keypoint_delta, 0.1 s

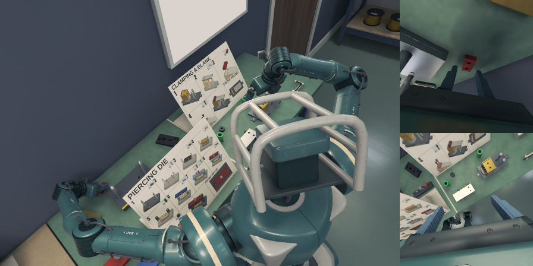R 147 675 708, -16 94 29, 87 0 50, 110. L -561 962 528, 17 82 55, -95 0 30, 42. Base. Camera 1814, -9 77 63, 99 12 0

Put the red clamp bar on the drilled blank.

L500514500499499500499500500 B500500500
